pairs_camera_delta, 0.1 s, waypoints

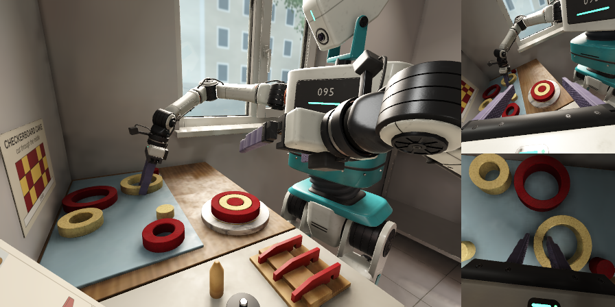R -315 124 763, -33 94 11, -41 -25 88, 46. L 93 -4 427, -28 13 95, 95 14 26, 128. Base. Camera 1209, 2 -96 -26

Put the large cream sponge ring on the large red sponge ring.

R: position x=+0 y=+0 z=+0 rotation rx=-0.1 ry=-0.3 rz=-0.1 grip=-25 | L: position x=+0 y=+0 z=+0 | base forward=+1 left=+1 turn_left=+0.0
